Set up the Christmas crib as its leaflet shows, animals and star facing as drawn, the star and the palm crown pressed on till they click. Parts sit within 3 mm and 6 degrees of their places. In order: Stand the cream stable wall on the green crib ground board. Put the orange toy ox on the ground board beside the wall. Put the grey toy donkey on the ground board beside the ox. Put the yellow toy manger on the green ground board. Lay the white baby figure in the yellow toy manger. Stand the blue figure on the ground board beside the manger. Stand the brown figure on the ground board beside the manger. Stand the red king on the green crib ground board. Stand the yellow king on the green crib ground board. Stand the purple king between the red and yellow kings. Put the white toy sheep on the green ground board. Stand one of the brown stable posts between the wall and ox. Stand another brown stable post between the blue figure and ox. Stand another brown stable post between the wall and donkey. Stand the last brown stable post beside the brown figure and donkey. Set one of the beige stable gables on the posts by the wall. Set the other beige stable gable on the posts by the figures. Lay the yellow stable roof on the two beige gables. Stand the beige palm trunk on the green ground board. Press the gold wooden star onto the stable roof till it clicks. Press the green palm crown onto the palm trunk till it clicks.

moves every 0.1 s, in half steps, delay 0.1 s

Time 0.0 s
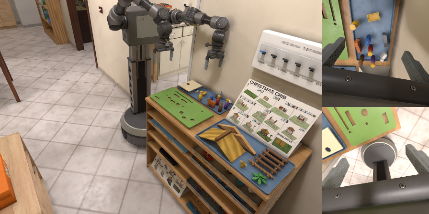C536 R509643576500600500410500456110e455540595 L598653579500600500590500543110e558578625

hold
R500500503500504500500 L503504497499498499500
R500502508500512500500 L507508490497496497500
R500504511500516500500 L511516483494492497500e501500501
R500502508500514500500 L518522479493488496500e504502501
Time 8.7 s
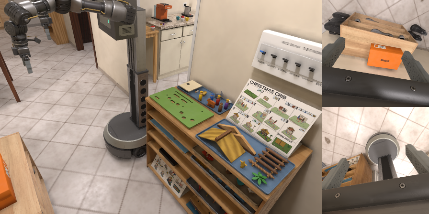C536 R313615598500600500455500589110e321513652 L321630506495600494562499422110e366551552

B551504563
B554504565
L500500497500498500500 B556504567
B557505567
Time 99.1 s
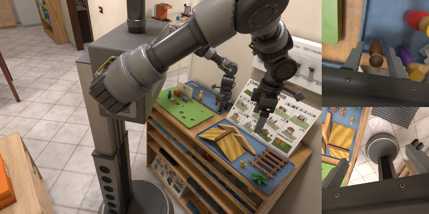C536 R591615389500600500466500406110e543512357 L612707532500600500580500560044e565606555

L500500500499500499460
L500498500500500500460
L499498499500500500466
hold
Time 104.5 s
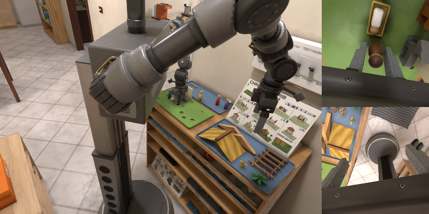C536 R591615389500600500466500406110e543513357 L539705544500600501580499560033e529586583

L499500499
hold
hold
hold
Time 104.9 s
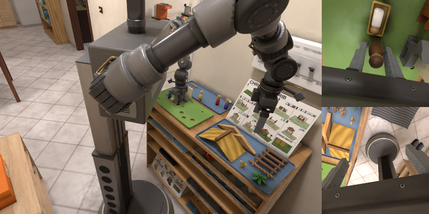C536 R590615389500600500466500406110e543512357 L539705544500600501580499560033e529586583

L500484500500500500511
L499464501
L497430500
L500404500
L513384501e463420514
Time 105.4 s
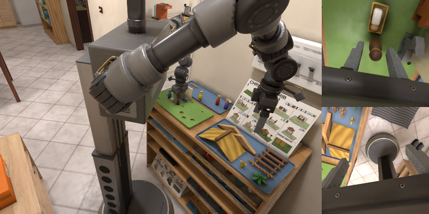C536 R591615389500600500466500406110e543513357 L538698544500600501580499561044e527581584

L531384503497500500500e458432512
L569416504496500499500e476464504
L602454508494500497500
L623492512493500496500
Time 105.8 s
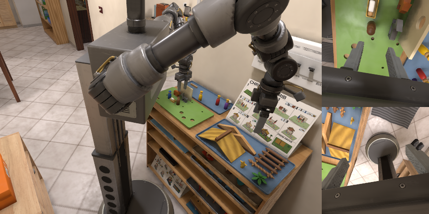C536 R590615389500600500466500406110e543512357 L545677544501600499580499560044e520567586

L632512514493500496500
L627524513493500496500
L622524510494500494500
L626524509493500493500
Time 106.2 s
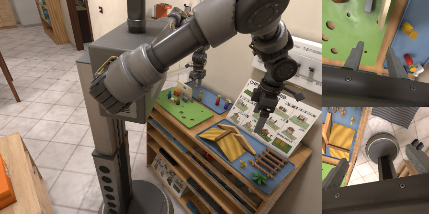C536 R591615389500600500466500406110e543512357 L567677547504600495580500560044e528575584

L630524507493500493500
L629526506494500494500
L622526505494500494500
L600524503494500494500
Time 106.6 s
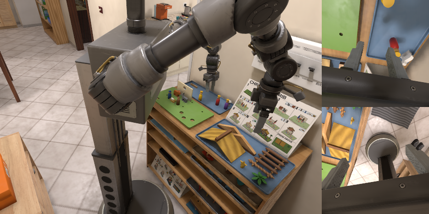C536 R590615389500600500466500406110e543512357 L595683550507599489580501560044e540586579

L575520504
L542518502
L518520501
hold
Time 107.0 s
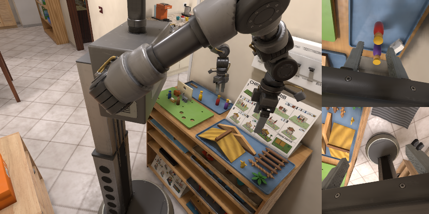C536 R591615389500600500466500406110e543512357 L612687551509599486580501560044e550594572

L500506500500500497500
hold
hold
hold
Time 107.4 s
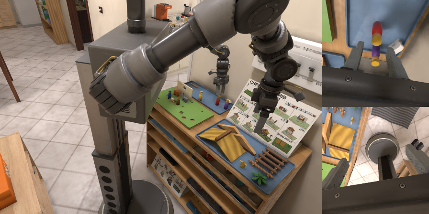C536 R591615389500600500466500406110e543512357 L612689551511598486580500560044e551595571

L500512503
L499528504e507508493
L500554506e511520486
L501568504
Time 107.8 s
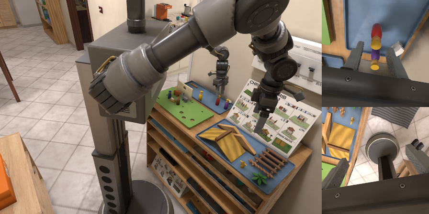C536 R590615389500600500466500406110e543512357 L612693552511598486580500560044e551596571

L499570499
L497556497
L496540499
L497526500
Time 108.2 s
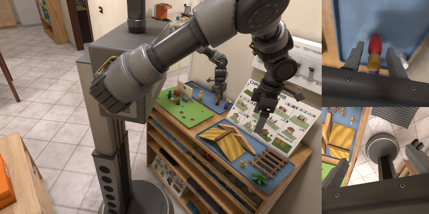C536 R591615389500600500466500406110e543512357 L612706552510598486580500560044e554602567

hold
L500504500
hold
L501500499500500500460
L499500499500500500460
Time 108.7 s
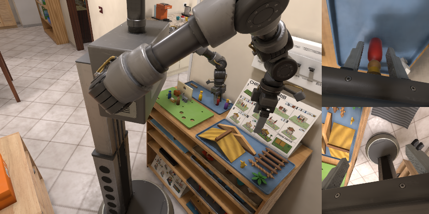C536 R591615389500600500466500406110e543512357 L612708552511598486580500560044e554604566

L499498499500500500460
L499498499500498500472
hold
L500500500500500500500
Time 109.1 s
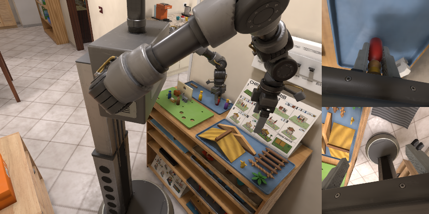C536 R591615389500600500466500406110e543512357 L612708552511598486580500560023e554604566

hold
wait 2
L500484500
L494470497500502500500
L465462485501512501500
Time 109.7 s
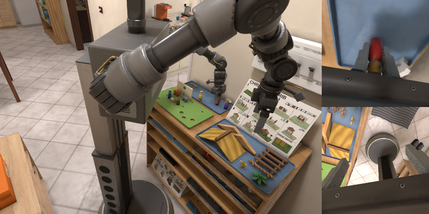C536 R591615389500600500466500406110e543512357 L612707552511598486580500560023e554604566

L429468470501522504500
L402478457501532507500
L389490453500536508500
L384494450499538510500
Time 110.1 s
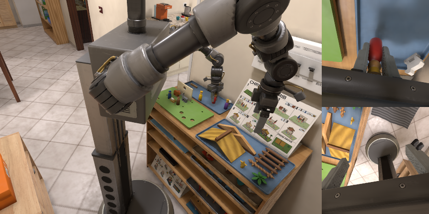C536 R591615389500600500466500406110e543512357 L600701546507599486587501549023e547598572

L384492447497538509500
L385488446497538509500
L382488449497540509500
L378488450497540509500
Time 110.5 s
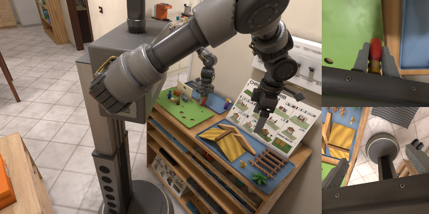C536 R591615389500600500466500406110e543512357 L580700537499599485596506528023e541594577

L377490454496538507500
L388490457496534507500
L408494460496528507500
L429506467497522506500
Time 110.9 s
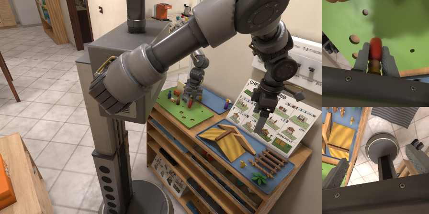C536 R590615389500600500466500406110e543512357 L554697526489598485599511499023e537592579

L452518478499516504500
L477522489
L491520497
L499514501
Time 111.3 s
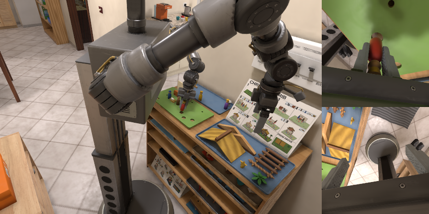C536 R591615389500600500466500406110e543512357 L543700520484598485598514486023e537596578

hold
hold
hold
L500504500
L500508500e507500496
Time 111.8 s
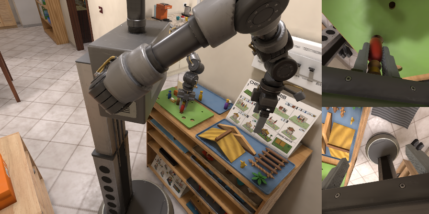C536 R591615389500600500466500406110e543512357 L543702520484598485598514487023e537597578

L499510499
L499508499
L497508500
L500504500
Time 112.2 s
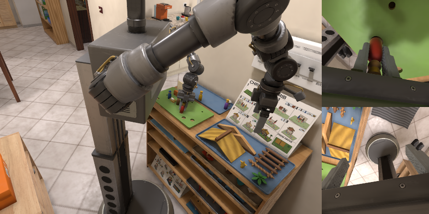C536 R591615389500600500466500406110e543512357 L543703520484598485598514487023e538597577

L503500500
L504500499
L501502499500500497500
L499504499500500494500
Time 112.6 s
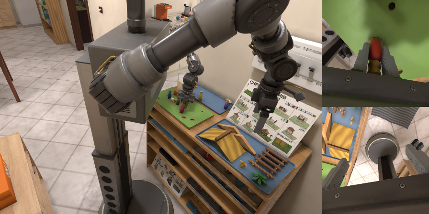C536 R590615389500600500466500406110e543512357 L543704520484598485598514487023e539598577

L497506500498500490500
L497510500497500486500
L496510499496500484500
L494508500497500483500
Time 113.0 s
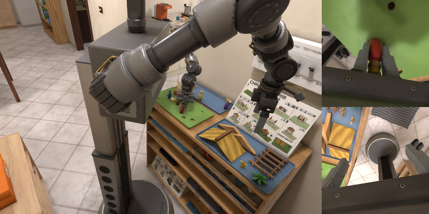C536 R591615389500600500466500406110e543512357 L543705520490598484599508487023e537597578

hold
hold
hold
L499500501500500500514
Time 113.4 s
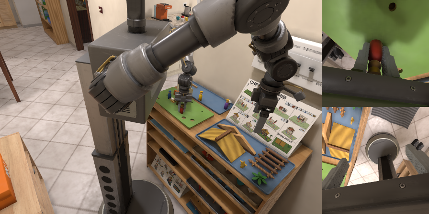C536 R590615389500600500466500406110e543512357 L543706520498599483599500487023e534596579

L499500501500500500510
hold
hold
hold
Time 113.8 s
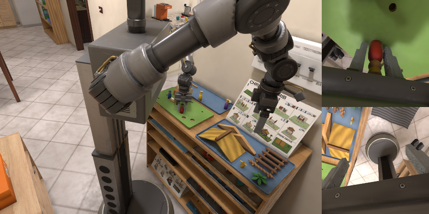C536 R591615389500600500466500406110e543512357 L542707520498599483599500487037e534596579

L501500499
hold
hold
hold
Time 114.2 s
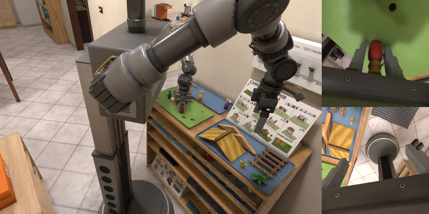C536 R591615389500600500466500406110e543512357 L543707520498599483599500487033e534596579

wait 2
L500482500500500500511
L500460500
L501424499
L503396500
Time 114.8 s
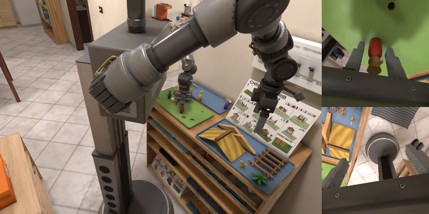C536 R591615389500600500466500406110e543512357 L543703520498599483599500487044e534594580

L517376511500492500500
L533380529501482501500
L560412559501468501500
L583450584501456501500
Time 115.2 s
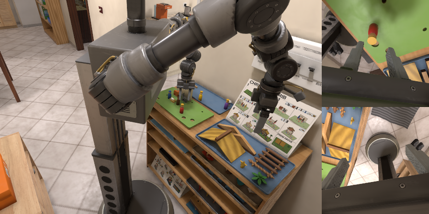C536 R590615389500600500466500406110e543512357 L546681523499599483600500492044e529578584

L597480601500450500500
L600494604500448500500
L599498602499446499500
L594498598499446499500
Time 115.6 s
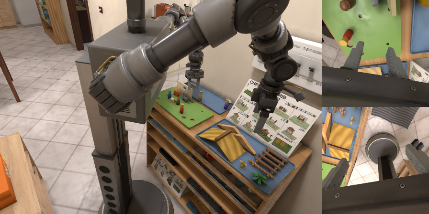C536 R590615389500600500466500406110e543512357 L563674542504599484597500525044e523569585

L589508595499450499500
L576528586500458500500
L549558556501472499500
L519576524501488499500
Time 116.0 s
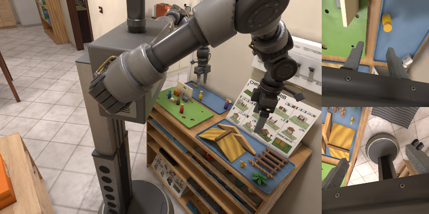C536 R590615389500600500466500406110e543512357 L580676561509598485583501556044e526571585

L501568504
L499542499
L497518497
hold
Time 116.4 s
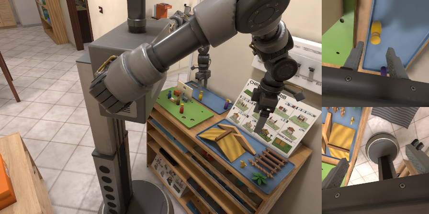C536 R591615389500600500466500406110e543512357 L583689565510598486580501560044e530578584

L500500500
hold
hold
L499512499
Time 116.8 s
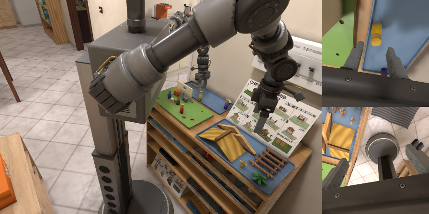C536 R590615389500600500466500406110e543512357 L583689565511598486580500560044e530579583

L499526499
L500546497
L503560497
L500562497
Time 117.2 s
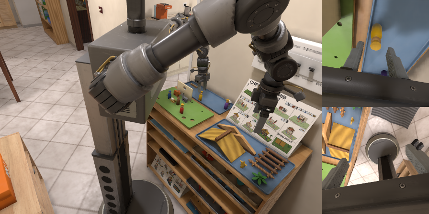C536 R590615389500600500466500406110e543512357 L583694565511598486580500560044e532582583

L497550500
L496534501
L497522500
hold
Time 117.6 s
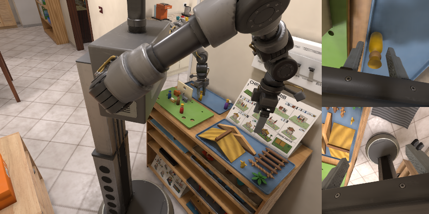C536 R591615389500600500466500406110e543512357 L583705565510598486580500560044e534589581

hold
hold
L500500500500500500460
L499500501500500500460
L499500501500500500460
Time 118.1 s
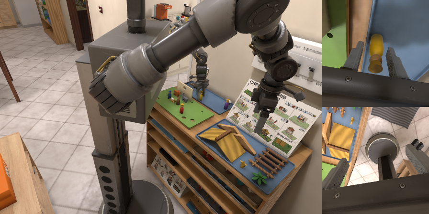C536 R591615389500600500466500406110e543512357 L582706565511598486580500560044e535590580

L500500500500500500461
hold
hold
hold
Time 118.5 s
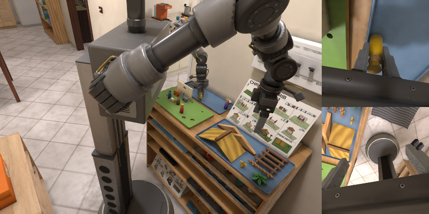C536 R591615389500600500466500406110e543512357 L582706565510598486580500560023e535590580

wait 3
L499482499
L497460494
L490436473500506503500
L480428441499514504500
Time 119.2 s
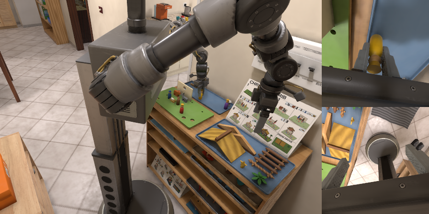C536 R591615389500600500466500406110e543512357 L582701564510598486580500560023e534588581

L465448407499522507500
L452478383499528507500
L446500369497532509500
L446504369496532510500e535542478
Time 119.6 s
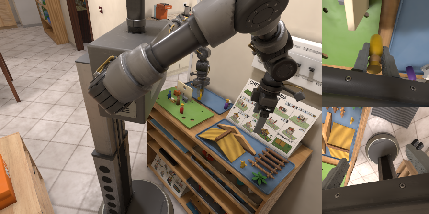C536 R590615389500600500466500406110e543512357 L575693544504599484588504546023e533583582

L446506366496532510500e546550470
L449506366494530509500e553554463
L451504370496528507500e555562456
L457502387496526507500
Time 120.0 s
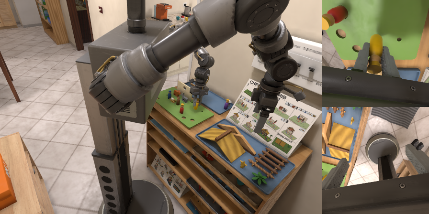C536 R591615389500600500466500406110e543512357 L565694517494598481596510526023e541593577

L467508411497520506500
L477518438497514506500
L487526468497508503500
L493528487499504501500
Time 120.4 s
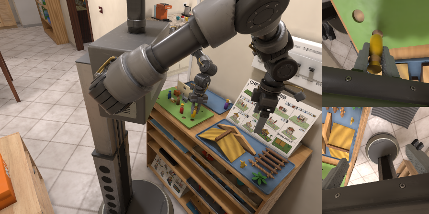C536 R591615389500600500466500406110e543512357 L560696500488597480598514513023e550604568

L497518500
hold
hold
hold
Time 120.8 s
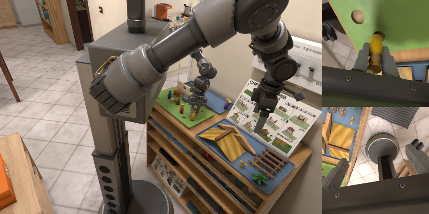C536 R590615389500600500466500406110e543512357 L559699500488597480598515512023e551607567

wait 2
L500502500
L500506500
L500510500
L501512501
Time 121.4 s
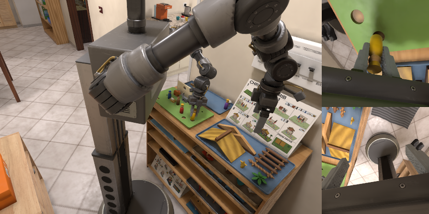C536 R591615389500600500466500406110e543513357 L559700500488597480598515512023e551607567

L503508500
L503504500
L503502500
L503504500
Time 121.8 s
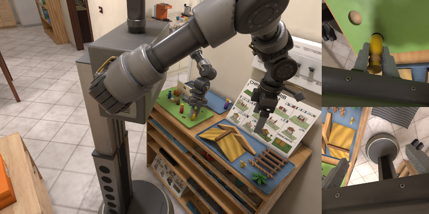C536 R591615389500600500466500406110e543513357 L560701500488597480598515512023e551608566

L501504499500500497500
L500504500500500494500
L497506500501500490500
L497506500501500487500
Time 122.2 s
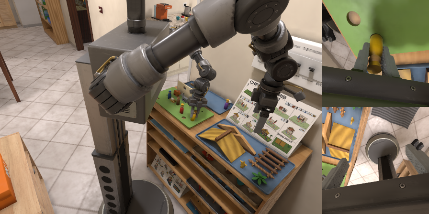C536 R590615389500600500466500406110e543513357 L560702500490598480598513512023e550608567

L496508499501500484500
L496508499501500484500
L497506500500500489500
hold
